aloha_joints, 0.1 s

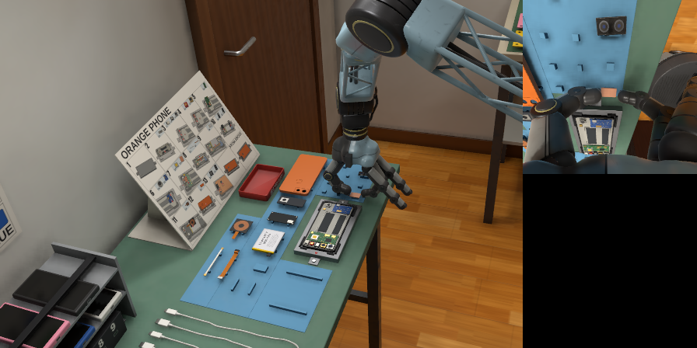R joints 8 62 -34 95 53 44 111, 655 -354 12, 0 7 -100, -100 3 0, 25, tips 0 -25 158, 30 125 157, 0 23 160, -30 124 157. Torso joints 605. Camera 310 883 1034, 36 -73 -59, -93 -36 -12
[0.142, 1.087, -0.600, 1.653, 0.930, 0.763, 1.937, 0.16, 0.000, -0.025, 0.158, 0.030, 0.125, 0.157, 0.000, 0.023, 0.160, -0.030, 0.124, 0.157, 0.605]

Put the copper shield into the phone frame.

[0.142, 1.087, -0.600, 1.652, 0.930, 0.763, 1.937, 0.10, 0.000, -0.020, 0.158, 0.030, 0.126, 0.157, 0.000, 0.018, 0.160, -0.030, 0.125, 0.157, 0.605]
